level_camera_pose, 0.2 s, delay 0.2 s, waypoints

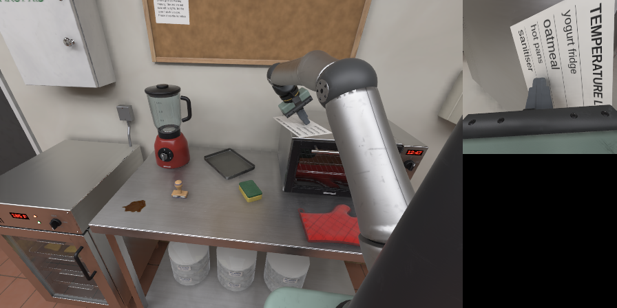R 299 303 780, 61 79 9, -78 62 -11, 0. Base. Camera 579, 1 51 86, 100 -1 0
R575576445561579509422562489000 B500500500

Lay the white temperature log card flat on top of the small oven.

R587576447561579509422562489000
